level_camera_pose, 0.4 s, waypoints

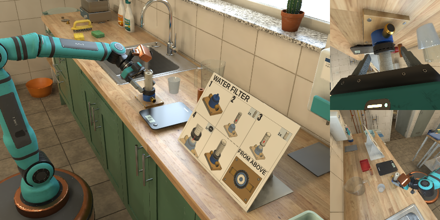R -83 696 1426, 69 57 -45, 55 0 84, 84. Base. Camera 771, 0 50 87, 100 0 0
R479674607569557455555500584084 B500500500

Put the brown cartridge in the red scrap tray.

R476658609571557458551500586081
